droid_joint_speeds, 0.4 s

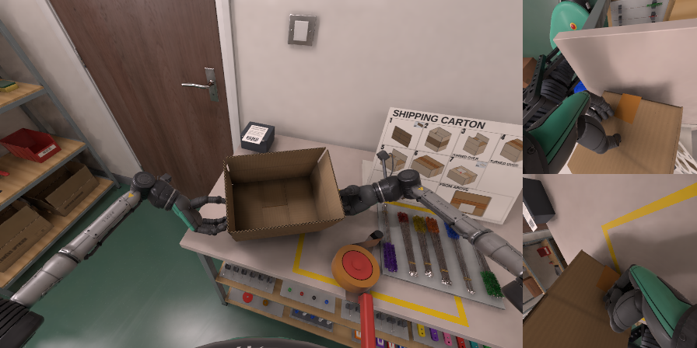R joints 34 41 -43 59 -62 74 -125, 481 -188 921, -18 98 8, 32 14 -94, 0, tips 22 44 80, 18 46 124, 6 44 74, -10 40 66, -22 38 60. L joints 22 34 -29 79 -82 82 -58, 439 100 921, 16 -99 0, 46 8 88, 36, tips 15 -21 124, 21 -72 125, 4 -73 125, -12 -73 122, -28 -74 109. Torso joints 374. Base. Head 0 45. Camera 91 0 1433, 69 0 -72, 0 -100 0

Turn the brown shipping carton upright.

[0.00, -0.05, -0.01, -0.10, -0.01, 0.01, -0.07, 1.00, 0.000, 0.000, 0.000, 0.000, 0.005, 0.003, 0.000, 0.000, 0.000, 0.000, 0.000, 0.000, 0.000, 0.000, 0.000, -0.04, -0.01, -0.01, -0.02, -0.04, -0.07, -0.11, 0.60, -0.001, 0.001, -0.003, 0.000, 0.000, 0.000, -0.003, -0.001, 0.001, 0.000, 0.000, 0.000, 0.000, 0.000, 0.000, 0.000, 0.000, 0.000, 0.000, 0.00, 0.00]
